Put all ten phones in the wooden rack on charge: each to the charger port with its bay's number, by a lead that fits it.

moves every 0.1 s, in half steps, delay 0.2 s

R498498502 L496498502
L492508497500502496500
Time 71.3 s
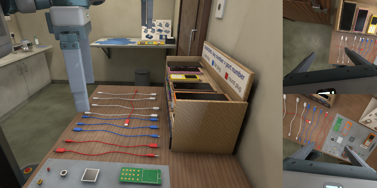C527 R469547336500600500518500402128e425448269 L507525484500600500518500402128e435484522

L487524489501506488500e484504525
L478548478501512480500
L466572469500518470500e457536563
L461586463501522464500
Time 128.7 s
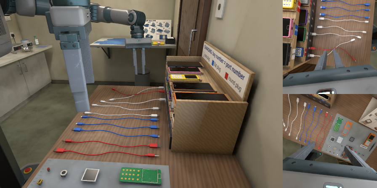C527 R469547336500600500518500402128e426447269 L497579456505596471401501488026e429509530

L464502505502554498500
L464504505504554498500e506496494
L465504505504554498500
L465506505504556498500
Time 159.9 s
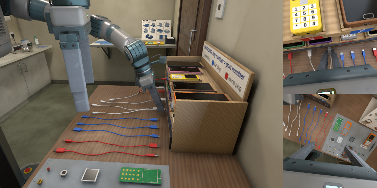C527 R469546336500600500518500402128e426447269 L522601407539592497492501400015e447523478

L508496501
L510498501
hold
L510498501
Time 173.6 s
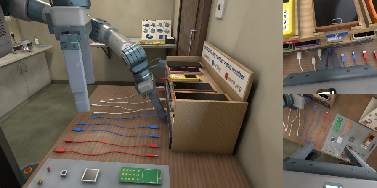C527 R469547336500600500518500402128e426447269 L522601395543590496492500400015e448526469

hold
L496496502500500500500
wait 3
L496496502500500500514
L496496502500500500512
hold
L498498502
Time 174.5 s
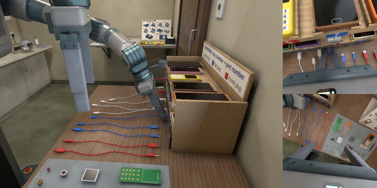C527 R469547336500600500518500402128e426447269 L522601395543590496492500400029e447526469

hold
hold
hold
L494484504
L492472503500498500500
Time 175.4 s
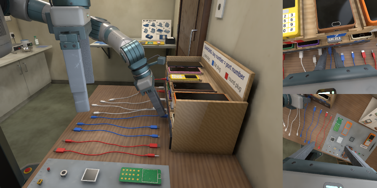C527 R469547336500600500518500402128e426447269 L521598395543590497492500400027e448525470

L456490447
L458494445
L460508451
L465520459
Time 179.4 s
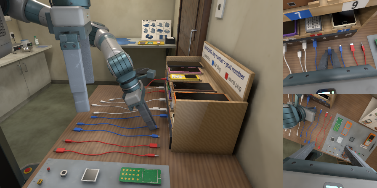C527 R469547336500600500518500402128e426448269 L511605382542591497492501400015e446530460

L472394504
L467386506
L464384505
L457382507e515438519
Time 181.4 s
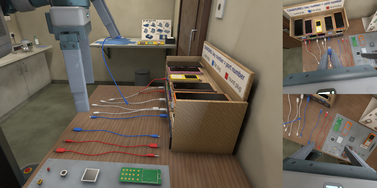C527 R469547336500600500518500402128e426448269 L479523399542591497491501400015e449477483

L487492621
L488494629
L488492631
L490494632
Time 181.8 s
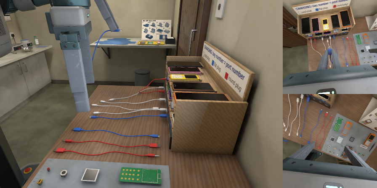C527 R469547336500600500518500402128e426447269 L477520415542591497491500400015e445475499

L492504630
L492518628e433528613
L495540622500498502500
L498556610
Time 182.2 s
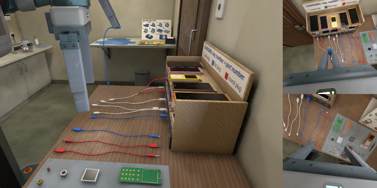C527 R469547336500600500518500402128e426447269 L476520435542591497491500400015e437477518

L512570579
L529576546
L553580514
L571584495
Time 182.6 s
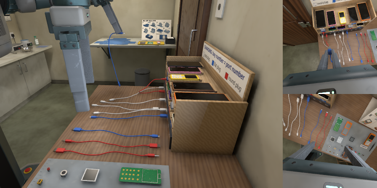C527 R469546336500600500518500402128e426448269 L477529451541591496492500400015e427484533

L581590486
L585594484
L581598484
L578598482
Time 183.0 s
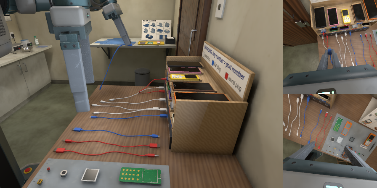C527 R469547336500600500518500402128e426447269 L488542451540592497492500400015e428493532

L574600481
L570600481
L565600483
L561602485
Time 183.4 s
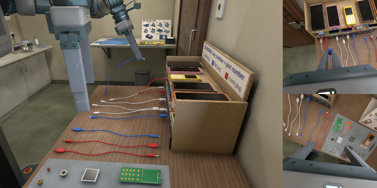C527 R469547336500600500518500402128e426447269 L500558448540591497492500400015e432503526

L555604484
L549606484
L546608481
L542610481
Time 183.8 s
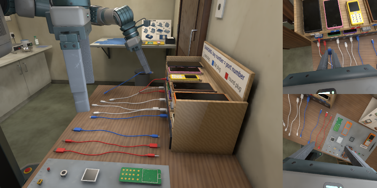C527 R469547336500600500518500402128e426447269 L510574445540591497492500400015e435512520

L539606483e509556455
L537598489
L533578492
L528558498
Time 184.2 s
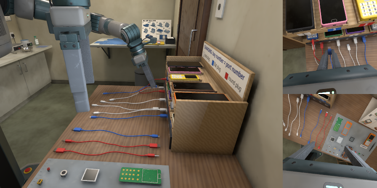C527 R469547336500600500518500402128e426448269 L517591443540591497492500400015e437522513

L520534498
L516518499
L510506499
L508502499
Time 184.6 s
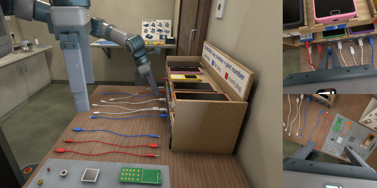C527 R469547336500600500518500402128e426448269 L521601442541591497492500400015e437527508

hold
hold
hold
hold
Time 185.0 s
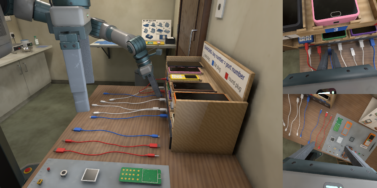C527 R469547336500600500518500402128e426448269 L523601442541591497492500400015e438528507

hold
L498496500
L498494498
L500494500
hold
L500496502
L502498500
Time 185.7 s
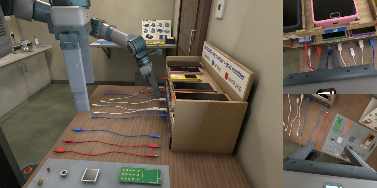C527 R469547336500600500518500402128e426448269 L523601441541591497492500400015e438528506

hold
L502498500
hold
L502498502
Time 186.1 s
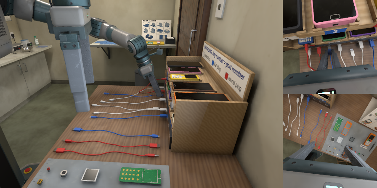C527 R469547336500600500518500402128e426448269 L524601441541591497492500400015e438528506

hold
L502498500
L504498500
hold
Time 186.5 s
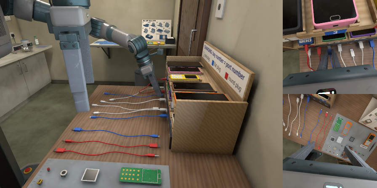C527 R469547336500600500518500402128e426448269 L524601441541591497492500400015e438528506

L504496500
L504496500
L506498500
hold
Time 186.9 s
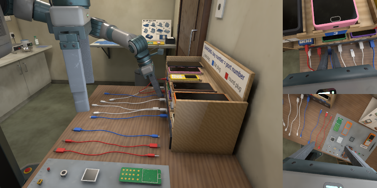C527 R469547336500600500518500402128e426448269 L524601441541591497492500400015e439527505

L506498500
L506498500
L508498499
L508498499
L508498499
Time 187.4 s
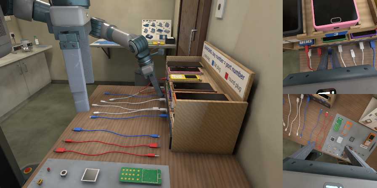C527 R469546336500600500518500402128e426448269 L525601441540591497492500400015e439527505

L510498499
hold
L510498499
hold
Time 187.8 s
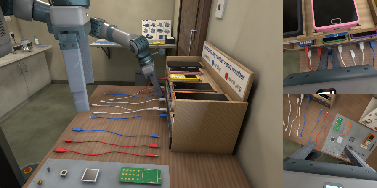C527 R469546336500600500518500402128e426448269 L525601441540592497492500400015e439527504

L506498498
L508498499
hold
L510498499
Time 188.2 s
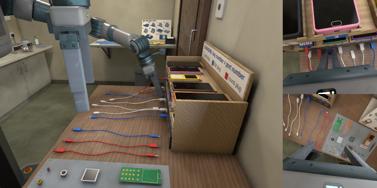C527 R469546336500600500518500402128e426448269 L526601441540591497492500400015e439527504

L500498500500500498500
hold
hold
hold
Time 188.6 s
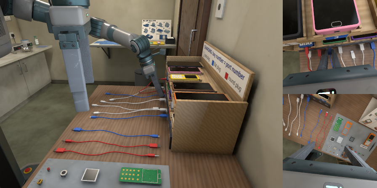C527 R469546336500600500518500402128e426448269 L526601441540592498492501400015e439527503

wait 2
L498498498498500498500
L496498498
L494498498
L494498498498502498500
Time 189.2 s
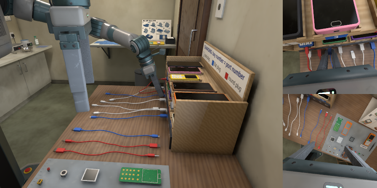C527 R469547336500600500518500402128e426448269 L526601441540591498492501400015e439527504

hold
hold
hold
hold
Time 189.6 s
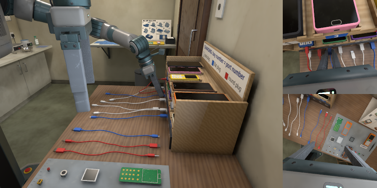C527 R469547336500600500518500402128e426448269 L526601441542591497492500400015e439528505

hold
L498498502500500500500
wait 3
L496498500500500500514
L496498500500500500512
hold
L498498502
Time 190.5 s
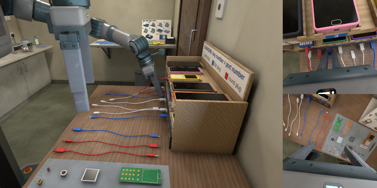C527 R469547336500600500518500402128e425448269 L526601441542591497492500400022e439528505

hold
hold
L492474503500500500495
L484452503500502500500
L478440502500512500500
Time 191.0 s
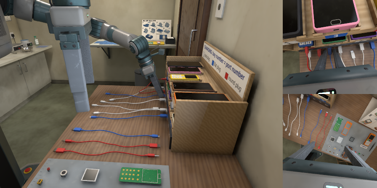C527 R469547336500600500518500402128e426448269 L526601441542591497492500400022e439528504

L472442500500526502500
L466450497502538504500
L462452493502546504500
L459456491502548504500
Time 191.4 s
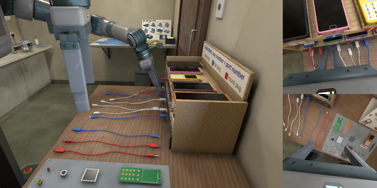C527 R469547336500600500518500402128e426448269 L523593441541591494485501401022e438524508

L455458489502550506500e492468531
L451462490502550506500
L451464490504550506500
L449468490504550504500
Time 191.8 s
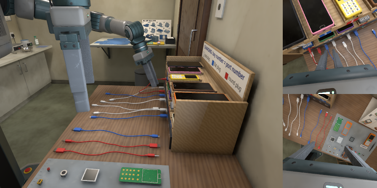C527 R469547336500600500518500402128e426448269 L517587440536592486460501408022e437520514

L449472490504550504500
L449476488502550504500
L449480490502550506500
L449484490502550506500
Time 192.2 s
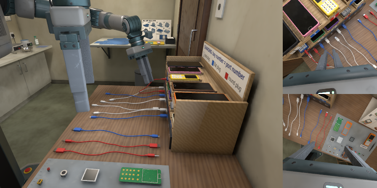C527 R469547336500600500518500402128e426448269 L509582438529593479437502422022e435516518

L448488492502550504500
L450492492502548504500e497488508
L452494494504548504500
L454496495504550502500
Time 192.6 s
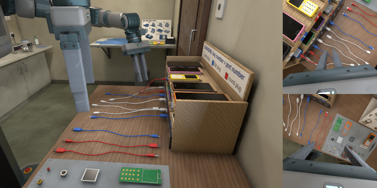C527 R469547336500600500518500402128e426448269 L501580436520594473419501442022e434514521

L456498495504550500500
L456502495504550500500
L456504497504550500500
L458506497504550500500
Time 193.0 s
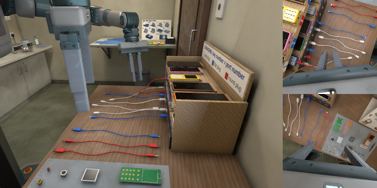C527 R469547336500600500518500402128e426448269 L495579435512595471406501465022e434512522

L458504497502550500500
L458504497502550498500
L458504497504550498500
L460506497504550498500
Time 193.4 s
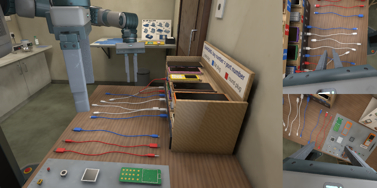C527 R469547336500600500518500402128e426448269 L488580434504596471400501492022e434513522

L460508497504550498500
L460510499504548500500
L462512499504548500500e507498490
L462512499504548500500
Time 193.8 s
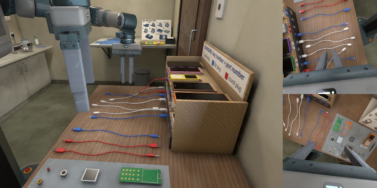C527 R469547336500600500518500402128e426448269 L482582434497596473402502519022e434513521

L464510499504550498500
L464510499504550498500
L462512499504550498500
L462514499502550500500
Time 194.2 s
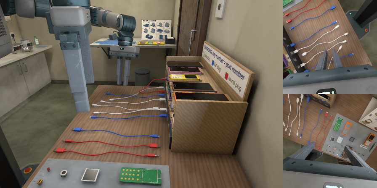C527 R469547336500600500518500402128e426448269 L477584433491597476410502544022e435513520

L462514497502550500500
L464512499504550500500
L466512499504550498500
L466512501504550498500
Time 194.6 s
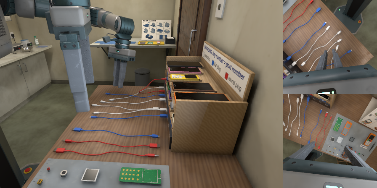C527 R469547336500600500518500402128e426448269 L471586433485597481425501566022e436514518

L468514502504550498500
L468514502502548498500e509498485
L468516502502548498500
L470516502500550498500
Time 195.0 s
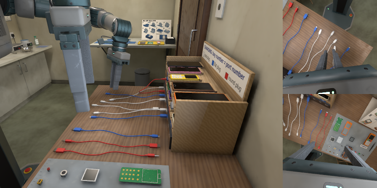C527 R469547336500600500518500402128e426448269 L466588433482598488445500584022e437514515

L470518502500550498500
L472520502500550498500
L472524502500550496500
L472526504500550496500
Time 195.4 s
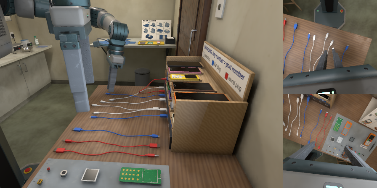C527 R469547336500600500518500402128e426448269 L462591433480598493469500595022e438514514

L472526504500550496500
L472526504500550498500
L472528504500548498500
L476528504500546498500
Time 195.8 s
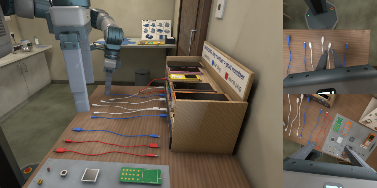C527 R469547336500600500518500402128e426448269 L458595434481598499496500600022e439516512

L478526504500542498500
L484520503500536498500
L486514503500528498500
L492508501
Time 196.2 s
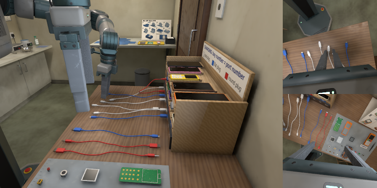C527 R469547336500600500518500402128e426448269 L455600434482598504520500598022e439518511

hold
hold
hold
hold
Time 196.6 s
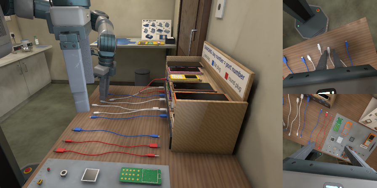C527 R469547336500600500518500402128e426448269 L454601434484599505530500596022e439519510

L498500500
L498504498500502500500
L498506496
L498510496
L498510496
L498512496
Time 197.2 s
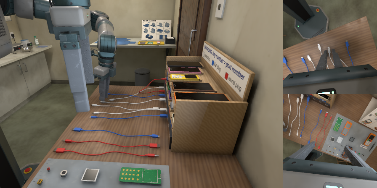C527 R469547336500600500518500402128e426448269 L454602434483598505530500595022e439519509

L498512496
L498512498e502502494
L498510500
L500508500
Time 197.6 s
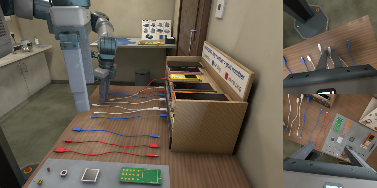C527 R469547336500600500518500402128e426448269 L454604433483598506531500595022e440520508

L500506500
hold
L498502502
L498502502
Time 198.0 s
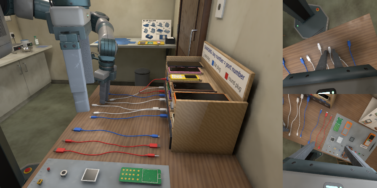C527 R469547336500600500518500402128e426448269 L454606433483598506531500595022e440520508

L498504502
hold
hold
hold
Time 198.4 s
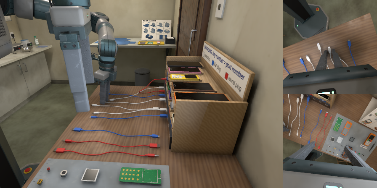C527 R469547336500600500518500402128e426448269 L454606433484598506531500595022e440521508

L498502502
L498498502
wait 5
L498498502500500500478
hold
hold
hold
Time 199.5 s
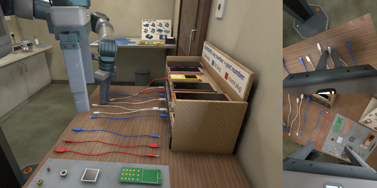C527 R469547336500600500518500402128e426448269 L454606433483598506531500595018e440521508

hold
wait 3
L502482500498492500500
L506468500498484500500
L512454501498472500500
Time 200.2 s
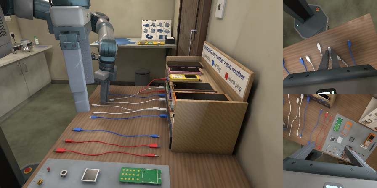C527 R469547336500600500518500402128e426448269 L454606433483598506531500595011e440521508

L514452501500464500500
L518454501500456500500
L520458501500452500500
L520464500500450500500
